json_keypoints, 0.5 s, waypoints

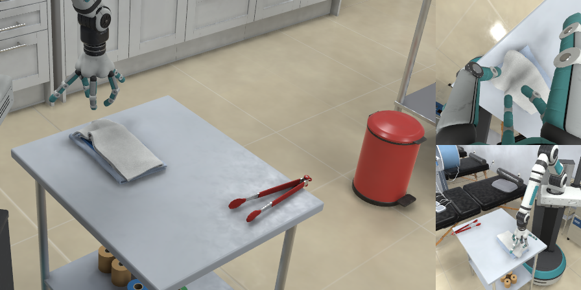R 476 -236 121, 0 0 -100, -74 -67 0, 53, tips 0 -34 146, 112 -37 129, 20 28 146, -20 28 146, -112 -37 129. Camera -1278 -594 1179, 83 0 -55, 6 -99 9
{"arm": {"points": [475.7, -235.4, 240.7, 502.9, -211.4, 120.6, 449.3, -260.3, 120.7], "thumb": [0.0, -34.5, 146.4], "index": [112.3, -36.6, 129.5], "middle": [20.2, 27.6, 146.3], "ring": [-20.3, 27.5, 146.3], "little": [-112.4, -36.7, 129.1]}}

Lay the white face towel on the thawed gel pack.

{"arm": {"points": [508.2, -206.1, 305.3, 534.9, -180.5, 185.4, 480.9, -230.3, 185.2], "thumb": [0.0, -35.0, 146.8], "index": [112.1, -36.4, 129.5], "middle": [19.7, 27.7, 146.9], "ring": [-21.2, 28.1, 146.4], "little": [-112.2, -36.4, 129.5]}}
